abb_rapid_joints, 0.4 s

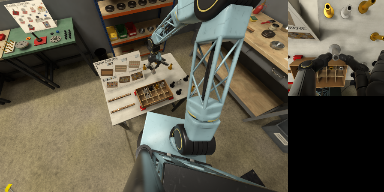R joints -13 36 16 108 -21 39 99, 642 264 170, 4 -5 -100, 56 -82 7, 19, tips 0 -23 175, 30 128 154, 0 19 178, -30 126 155. Torso joints 557. Base. Head 13 65. Camera 0 217 886, 42 9 -90, 22 -98 0
MoveAbsJ [-13.4,35.6,16.3,107.6,-21.2,39.1,99.0], vmax, fine, tool0;
g_MoveTo 18.8;
Set_thumb [0.0,-23.0,175.4];
Set_index [30.3,127.7,154.1];
Set_middle [0.0,19.0,177.7];
Set_ring [-30.3,126.5,155.3];
Set_torso [557.2];
Set_base [0.0,0.0,0.0];
Set_head [12.7,64.8];

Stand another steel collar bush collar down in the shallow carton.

MoveAbsJ [-11.9,29.8,16.5,117.5,-21.0,35.2,99.2], vmax, fine, tool0;
g_MoveTo 3.8;
Set_thumb [0.0,-14.2,172.5];
Set_index [30.3,128.7,154.0];
Set_middle [0.0,6.2,173.2];
Set_ring [-30.3,127.1,154.7];
Set_base [0.2,0.0,0.0];
